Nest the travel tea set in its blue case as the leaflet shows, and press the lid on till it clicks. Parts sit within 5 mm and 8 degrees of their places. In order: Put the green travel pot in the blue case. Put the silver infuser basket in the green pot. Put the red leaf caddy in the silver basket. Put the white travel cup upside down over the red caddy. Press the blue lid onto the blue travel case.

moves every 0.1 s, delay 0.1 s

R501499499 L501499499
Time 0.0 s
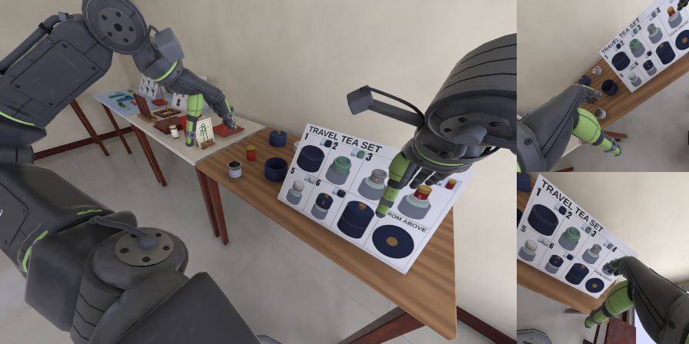C539 R560559306500600500569500572096t515488623i521606624m504606625r487607622l472604602e598524235 L471546342500600500431500428096t515512623i521394624m504394625r487393622l472396602e393536300

hold
Li501500500r500511501l500502501
Li502500500m501500500r500542494l502524507
Li502500500m502500500r502563467l506554496
Lr503550448l507560468
Ll505537455
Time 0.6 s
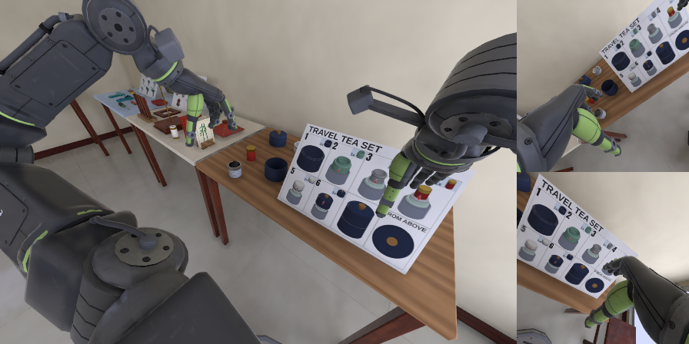C539 R560559306500600500569500572096t515488623i521606624m504606625r487607622l472604602e598524235 L471546341500600500431500428096t515512623i523395624m505394625r488451602l476439605e393536300

Ll501511465
Ll500500486
Lr500499495l500499494
hold
Ri501500500r500489501l500498501
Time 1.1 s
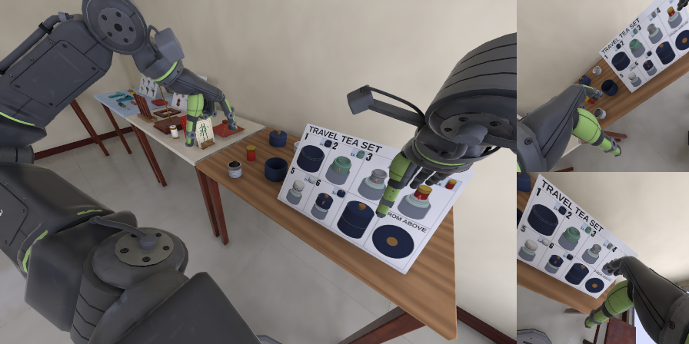C539 R560559306500600500569500572096t515488623i521606624m504606625r487607622l472604602e598524235 L471546341500600500431500428096t515512623i523394624m506394625r490460569l478462562e393536300

Ri502500500m501500500r500458494l502476507
Ri502500500m502500500r502437467l506446496
Rr503450448l507440468
Rl505463455
Rl501489465
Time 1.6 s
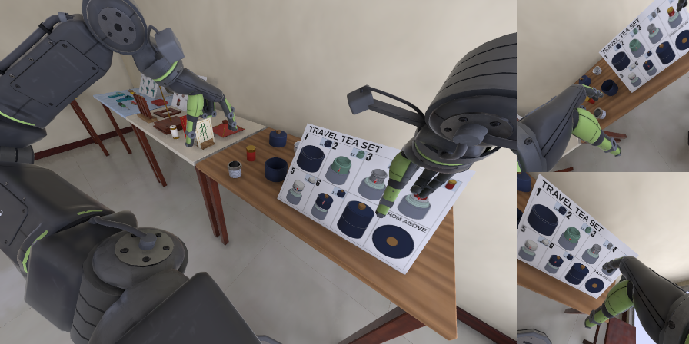C539 R560559306500600500569500572096t515488623i523605624m506606625r489542590l477549597e598524235 L471546341500600500431500428096t515512623i523394624m506394625r490460566l479461560e393536300

Rl500500486
Rr500501495l500501494
R500498499 L501497499
R500493499r500500498e499493501 L501492499e500494500
R501486499r500500499e500486501 L501486499e499487500
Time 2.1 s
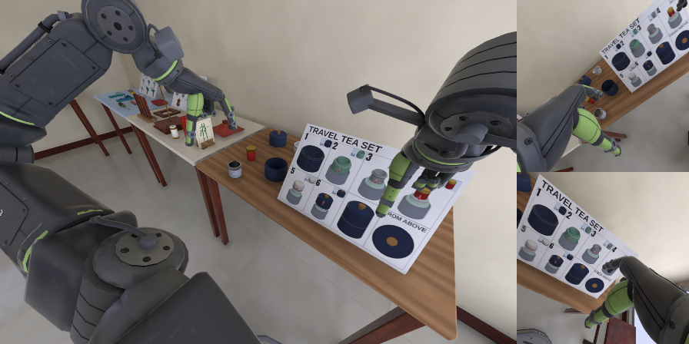C539 R560559306500600500569500572096t515488623i523606624m506606625r490540567l479539560e598524235 L471545341500600500431500428096t515512623i523394624m506394625r490460566l479461560e393536300

R501481500e500481501 L501480500e499481499
R501477499e499478501 L501476500e500478500
R501472499e498476500 L501471499e501476501
R501474499e498477500 L501474499e501478501
R500480499e499480501 L501480499e500482500
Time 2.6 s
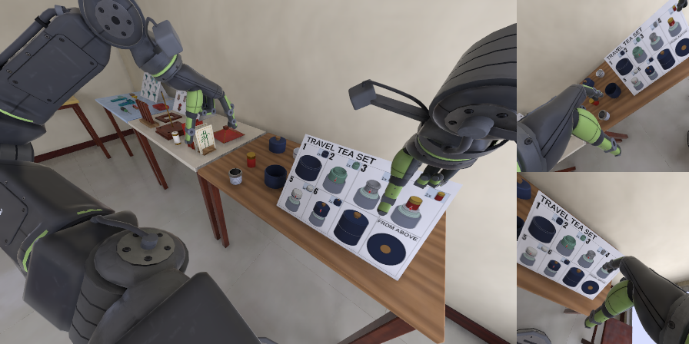C539 R560558306500600500569500572096t515488623i523606624m506606625r490540566l479539560e598524235 L471544342500600500431500428096t515512623i523394624m506394625r490460566l479461560e394536300

R500481499e499481501 L500481499e499482500
R501480499e500480501 L500479499e500481500
R501480499e500480501 L501478499e500480500
R501480499e499480501 L501479498e500480500
R500479499e499479501 L501478498e500480500
